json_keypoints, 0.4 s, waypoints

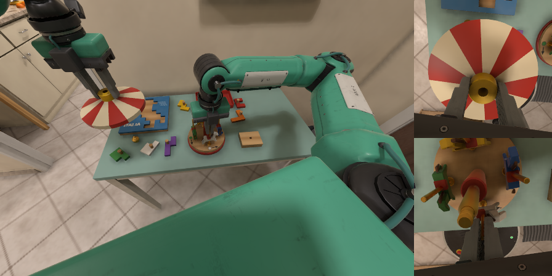R 416 -153 129, 1 0 -100, -14 -99 0, 5. L 500 102 297, 0 0 -100, -34 -94 0, 34. Camera 124 -27 513, 55 -22 -81, -37 -93 0
{"right": {"points": [415.7, -152.5, 249.3, 418.1, -140.7, 129.3, 414.5, -165.2, 129.4]}, "left": {"points": [500.1, 102.5, 416.5, 491.1, 76.6, 296.6, 509.7, 127.7, 296.5]}}

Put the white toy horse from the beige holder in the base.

{"right": {"points": [415.7, -152.3, 245.0, 417.4, -142.8, 125.0, 414.5, -162.6, 125.0]}, "left": {"points": [500.6, 101.4, 417.0, 492.8, 80.3, 297.0, 508.0, 122.1, 297.0]}}
